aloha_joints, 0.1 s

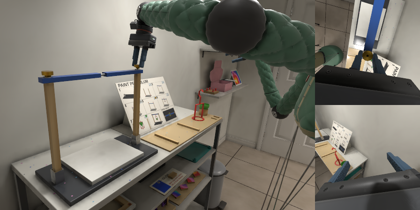R joints 9 41 41 133 -100 85 -30, 573 -517 408, 84 43 -34, 54 -76 36, 110. L joints 104 51 -92 94 -92 105 120, 830 375 385, 4 22 -97, 98 -20 0, 29. Torso joints 735. Base. Camera 379 1115 465, 41 -87 -28, -90 -44 6
[1.820, 0.894, -1.606, 1.638, -1.606, 1.831, 2.088, 0.26, 0.152, 0.709, 0.714, 2.314, -1.742, 1.485, -0.526, 1.00, 0.735, 0.000, 0.000, 0.000]

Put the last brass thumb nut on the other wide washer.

[1.820, 0.894, -1.607, 1.638, -1.606, 1.832, 2.087, 0.40, 0.152, 0.709, 0.714, 2.314, -1.742, 1.485, -0.526, 1.00, 0.735, 0.000, 0.000, 0.000]
